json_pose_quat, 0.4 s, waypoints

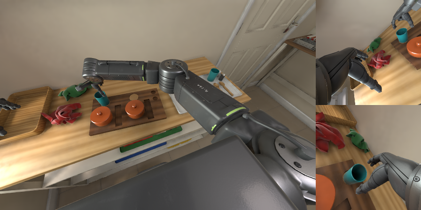R 597 141 987, 0 0 -100, 91 41 0, 76, tips 13 -5 105, 20 84 105, 5 83 106, -9 34 56, -18 33 50. L 432 372 1110, 0 0 -100, -100 0 0, 81, tips 13 10 103, 18 -89 104, 3 -90 105, -11 -90 102, -24 -88 86. Base. Head -20 55. Camera 121 -21 1413, 54 -20 -82, -34 -94 0
{"right": {"position": [0.597, 0.141, 0.987], "rotation": [0.001, 0.541, 0.841, -0.001], "gripper": 0.076, "thumb": [0.013, -0.005, 0.105], "index": [0.020, 0.084, 0.105], "middle": [0.005, 0.083, 0.106], "ring": [-0.009, 0.034, 0.056], "little": [-0.018, 0.033, 0.050]}, "left": {"position": [0.432, 0.372, 1.110], "rotation": [0.002, 0.707, -0.707, 0.000], "gripper": 0.081, "thumb": [0.013, 0.010, 0.103], "index": [0.018, -0.089, 0.104], "middle": [0.003, -0.090, 0.105], "ring": [-0.011, -0.090, 0.102], "little": [-0.024, -0.088, 0.086]}, "base": [0.000, 0.000, 0.000], "head": [-0.350, 0.961]}

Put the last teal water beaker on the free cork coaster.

{"right": {"position": [0.585, -0.023, 1.002], "rotation": [-0.002, 0.607, 0.794, -0.002], "ring": [-0.009, 0.034, 0.055], "little": [-0.018, 0.033, 0.049]}, "left": {"position": [0.432, 0.371, 1.110], "rotation": [0.001, 0.707, -0.707, 0.000]}, "head": [-0.347, 0.961]}
